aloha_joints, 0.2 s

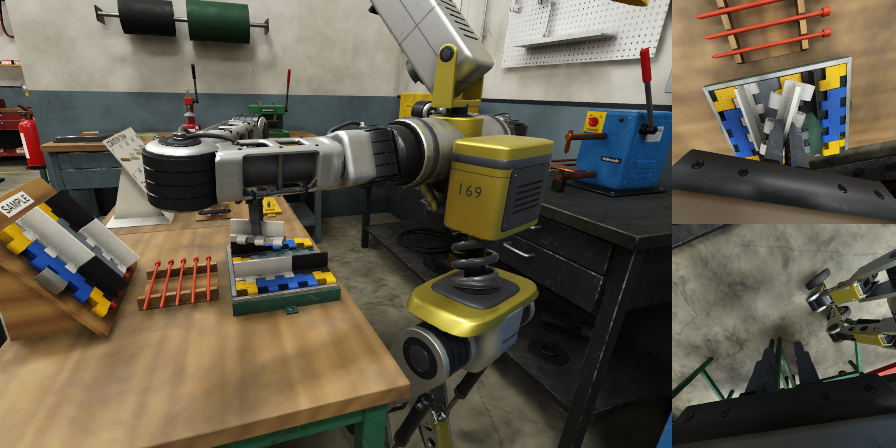R joints 86 64 -72 138 -80 101 9, 291 -215 153, 0 0 -100, -91 41 0, 28. L joints 72 90 -64 136 95 -92 92, 288 318 127, 3 -4 -100, 72 -69 5, 5. Torso joints 404. Base. Camera -410 651 412, 74 -58 -34, -61 -79 2
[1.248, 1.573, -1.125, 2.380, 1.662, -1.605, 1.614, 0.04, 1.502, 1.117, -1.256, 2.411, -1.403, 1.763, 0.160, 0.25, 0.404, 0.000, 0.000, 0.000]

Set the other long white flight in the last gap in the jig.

[1.266, 1.433, -1.131, 2.406, 1.632, -1.633, 1.918, 0.00, 1.495, 1.119, -1.260, 2.413, -1.412, 1.757, 0.158, 0.25, 0.406, 0.000, 0.000, 0.000]
